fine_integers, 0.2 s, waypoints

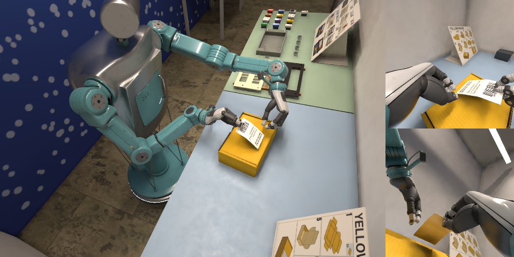R 567 -27 935, 95 -10 -31, 28 -21 94, 0, tips 15 39 124, 21 48 125, 4 52 125. L 660 28 909, -37 -55 -75, -83 56 0, 6, tips 15 -36 125, 21 -57 125, 4 -57 125. Base. Camera 688 -598 1590, -33 57 -75, 91 39 -11
56663,-2661,93519,16354,12260,10908,0,1496,3854,12401,2122,4806,12492,435,5173,12497,65973,2827,90903,11549,-21734,4429,617,1481,-3588,12473,2100,-5702,12531,384,-5709,12542,0,0,0

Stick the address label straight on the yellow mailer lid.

56648,-2664,93420,16354,12260,10909,0,1694,5058,12011,1995,3924,12134,451,4849,12347,65971,2821,90907,11548,-21737,4432,633,1473,-3566,12453,2099,-5700,12537,386,-5709,12546,1,0,0
